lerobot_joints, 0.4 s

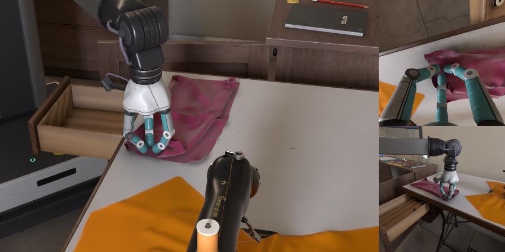R joints 2 259 259 0 -90 -92, 1008 -31 775, 1 0 -100, 0 100 0, 12, tips 0 -13 147, 12 7 147, -13 7 147. Torso joints 541. Camera 1883 -502 1458, -71 46 -54, 54 84 0
{"j1.pos": 1.9, "j2.pos": 258.7, "j3.pos": 259.0, "j4.pos": 0.2, "j5.pos": -89.7, "j6.pos": -92.1, "grip.pos": 8, "thumb_x.pos": 0.0, "thumb_y.pos": -13.1, "thumb_z.pos": 146.8, "index_x.pos": 11.8, "index_y.pos": 6.6, "index_z.pos": 146.5, "middle_x.pos": -12.7, "middle_y.pos": 7.2, "middle_z.pos": 146.9, "t1.pos": 541.0}

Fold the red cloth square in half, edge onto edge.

{"j1.pos": 2.3, "j2.pos": 254.8, "j3.pos": 255.1, "j4.pos": 1.7, "j5.pos": -87.6, "j6.pos": -92.5, "grip.pos": 19, "thumb_x.pos": 0.0, "thumb_y.pos": -14.1, "thumb_z.pos": 146.6, "index_x.pos": 13.0, "index_y.pos": 6.8, "index_z.pos": 147.1, "middle_x.pos": -32.4, "middle_y.pos": 19.2, "middle_z.pos": 152.4, "t1.pos": 540.8}
